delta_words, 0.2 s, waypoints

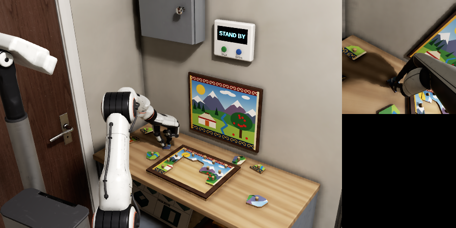R -67 921 1548, 4 100 3, 80 -5 60, 0, tips 21 52 177, 23 81 179, 9 62 101, -14 57 90, -30 56 81. Base. Camera 952, -2 45 90, 100 5 0

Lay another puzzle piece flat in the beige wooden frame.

R up 1 near 1 tipaway 0 open 1t501509498i502491498m500500496r500500497l501501497
